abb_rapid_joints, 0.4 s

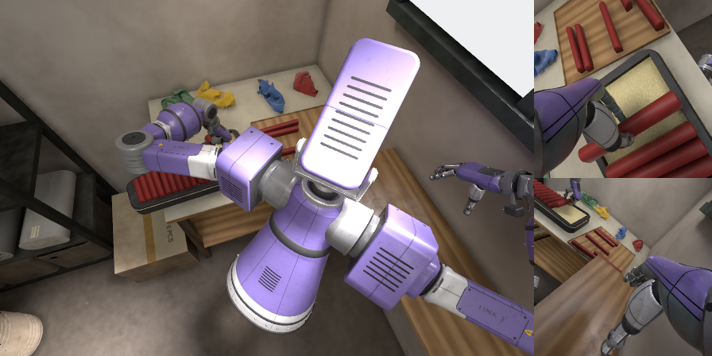R joints 68 94 -16 125 125 -78 -24, 331 -270 372, 0 0 -100, 47 88 0, 96, tips 15 -12 123, 21 106 124, 4 106 125, -13 107 122. L joints 109 125 -105 122 87 -65 -28, 173 491 119, -42 19 -89, -81 37 46, 11, tips 15 -29 124, 15 -65 125, 7 -45 63, -10 -43 56. Torso joints 456. Base. Camera -229 -63 1006, 41 30 -86, 60 -80 0
T_ROB_R: MoveAbsJ [68.2,93.7,-16.1,124.6,125.3,-78.4,-24.1], vmax, fine, tool0;
T_ROB_R: g_MoveTo 96.0;
T_ROB_R: Set_thumb [15.0,-12.0,123.1];
T_ROB_R: Set_index [21.1,105.7,124.2];
T_ROB_R: Set_middle [4.0,106.2,125.3];
T_ROB_R: Set_ring [-12.5,106.7,121.6];
T_ROB_L: MoveAbsJ [109.0,124.6,-104.6,121.5,86.9,-65.1,-28.2], vmax, fine, tool0;
T_ROB_L: g_MoveTo 10.5;
T_ROB_L: Set_thumb [15.1,-29.2,124.2];
T_ROB_L: Set_index [15.0,-64.7,125.2];
T_ROB_L: Set_middle [6.9,-44.6,62.6];
T_ROB_L: Set_ring [-9.8,-42.5,55.8];
Set_torso [455.9];
Set_base [0.0,0.0,0.0];

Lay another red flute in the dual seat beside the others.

T_ROB_R: MoveAbsJ [68.6,93.5,-15.5,124.5,125.4,-79.0,-23.7], vmax, fine, tool0;
T_ROB_L: MoveAbsJ [108.9,125.1,-107.9,120.8,85.7,-62.4,-30.1], vmax, fine, tool0;
T_ROB_L: g_MoveTo 0.0;
T_ROB_L: Set_thumb [16.0,-36.9,122.5];
T_ROB_L: Set_index [16.5,-57.3,123.5];
T_ROB_L: Set_ring [-9.8,-42.1,56.1];
Set_torso [453.7];
Set_base [-0.3,0.0,0.0];
